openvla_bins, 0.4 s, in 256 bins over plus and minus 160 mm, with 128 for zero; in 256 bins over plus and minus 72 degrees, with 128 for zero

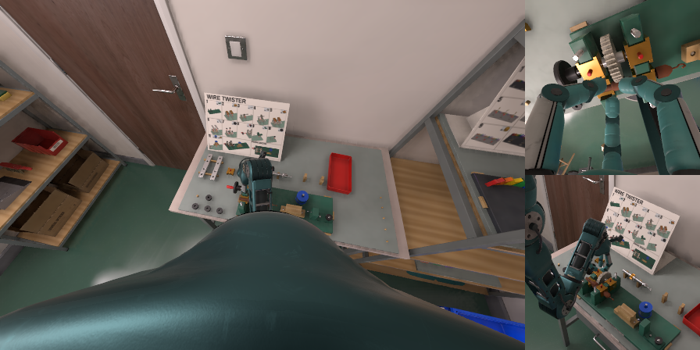R -44 47 736, 0 50 87, 48 76 -43, 18, tips 0 -17 152, 15 9 152, -15 9 152. Base. Camera 817, 0 -50 -87

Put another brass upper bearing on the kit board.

155 160 125 128 136 141 32 128 128 128 128 128 128 128 128 128 128 128 128
